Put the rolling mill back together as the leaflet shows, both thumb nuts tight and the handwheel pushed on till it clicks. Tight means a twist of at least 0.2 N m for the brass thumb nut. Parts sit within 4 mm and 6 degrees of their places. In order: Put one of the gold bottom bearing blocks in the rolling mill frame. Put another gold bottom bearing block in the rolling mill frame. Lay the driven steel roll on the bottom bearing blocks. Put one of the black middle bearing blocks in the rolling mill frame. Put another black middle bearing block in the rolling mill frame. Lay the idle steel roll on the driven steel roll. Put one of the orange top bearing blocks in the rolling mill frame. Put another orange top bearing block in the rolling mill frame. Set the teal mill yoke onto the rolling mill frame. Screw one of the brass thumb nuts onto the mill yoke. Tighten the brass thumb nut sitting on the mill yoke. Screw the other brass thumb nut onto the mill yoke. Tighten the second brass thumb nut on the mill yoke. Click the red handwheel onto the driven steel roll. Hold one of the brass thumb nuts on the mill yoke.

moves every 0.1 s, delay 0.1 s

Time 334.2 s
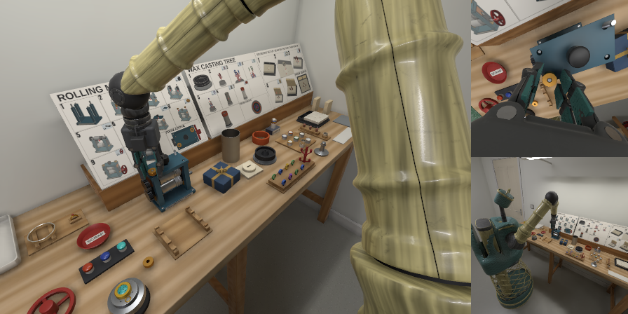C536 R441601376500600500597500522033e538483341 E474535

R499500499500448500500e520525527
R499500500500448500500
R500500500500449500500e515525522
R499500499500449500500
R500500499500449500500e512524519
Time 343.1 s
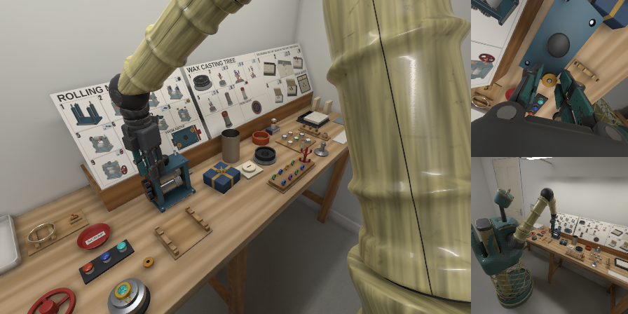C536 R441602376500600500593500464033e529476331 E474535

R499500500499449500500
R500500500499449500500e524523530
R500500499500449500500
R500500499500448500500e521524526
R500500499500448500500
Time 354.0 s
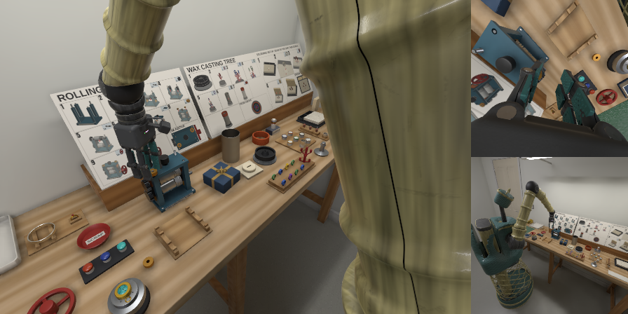C536 R441595368500600501479500402038e509465301 E474535

R503500481499482500500
R502499482500482500500
R501500482500483500500e515497503
R501500483500483500500e515498506
R502502484499482500500
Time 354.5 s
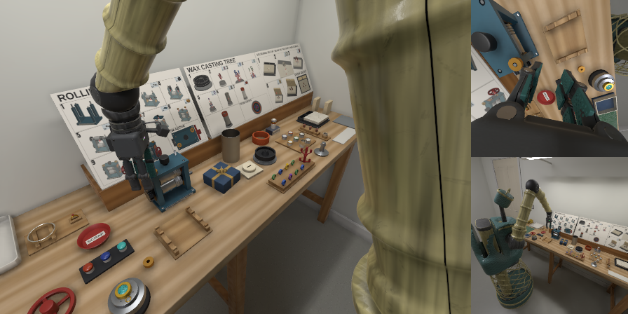C536 R442595358500600500512500401038e517463301 E474535

R502504484499483500500
R501507484500483500500
R501509484500482500500
R502511484500483500500e507503510
R501512485500483500500
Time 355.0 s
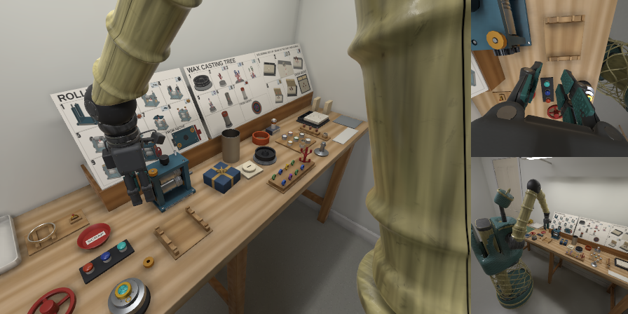C536 R443599349500600500545500411038e522462304 E474535

R501512485500483500500
R501511485500482500500
R502511484499482500500
R502512484499483500500e504505512
R501512484500483500500e503505511
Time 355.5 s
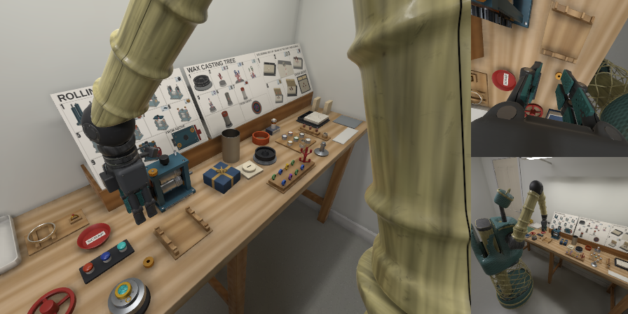C536 R444605341500600500572500431038e524464309 E474535

R501511484500483500500
R501511484500483500500
R502512484500483500500
R501511485500482500500
R502512486500482500500
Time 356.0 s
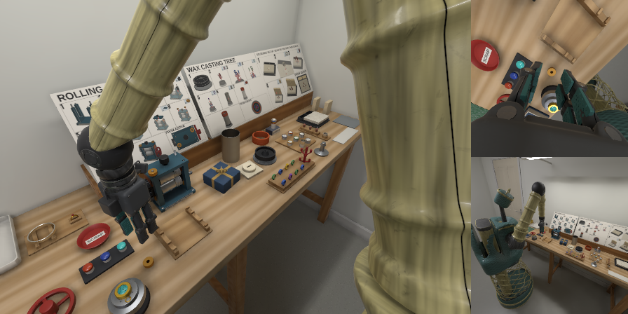C536 R444612332500600500591500459038e525466313 E474535

R502514487499483500500e499507514
R501517489499483500500e496510516
R500522494500483500500e490512516
R499526497500483500500e486513517
R499526498500484500500e486514517
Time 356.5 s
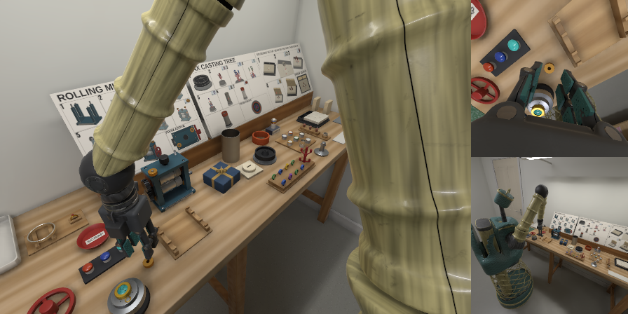C536 R445622327500600500600500491038e522471320 E474535

R501523499500486500500e488512514
R501515500500491500500
R500507500500496500500
hold
R500501500
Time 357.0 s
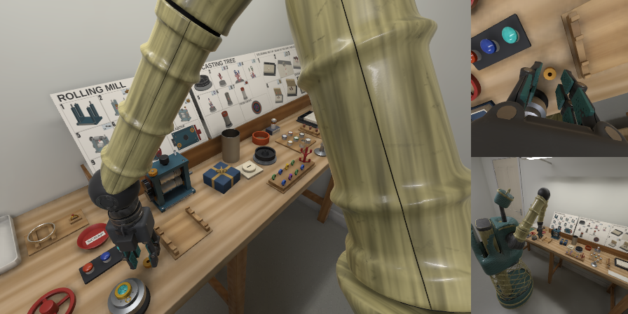C536 R445631327500600500600500510038e516476327 E474535

hold
hold
R500502499
R500505500
R500510501500499500500
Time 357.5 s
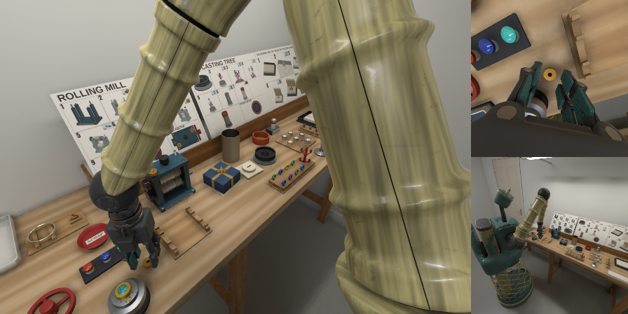C536 R445632326500600500600500510038e515476327 E474535

R500514501
R500512500
R500507500
hold
hold
